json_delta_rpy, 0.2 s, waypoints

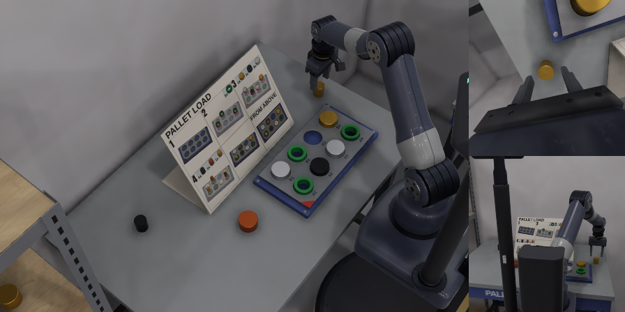R 553 -225 66, 0 0 -100, 1 100 0, 58. Base. Camera -164 996 1616, 39 -43 -81, -77 -63 -4

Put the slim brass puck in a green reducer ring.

{"arm": {"position": {"x": 0.1, "y": -0.7, "z": -12.4}}, "base": {"forward": 0.0, "left": -0.1, "turn_left": 0.0}}
